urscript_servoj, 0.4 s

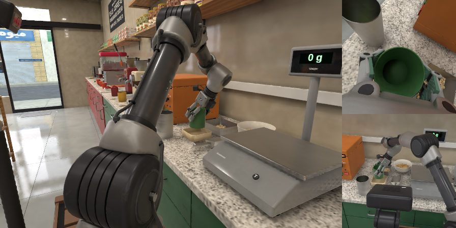R joints -42 41 72 38 56 99, 751 449 993, -14 55 -82, 97 25 0, 81. Camera 215 -398 1255, 41 88 -25, 90 -43 -1
servoj([-0.7273, 0.7085, 1.2644, 0.6573, 0.9709, 1.7238])
rq_move(70)

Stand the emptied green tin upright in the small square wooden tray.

servoj([-0.7263, 0.7237, 1.2773, 0.6644, 0.9514, 1.7049])
rq_move(92)
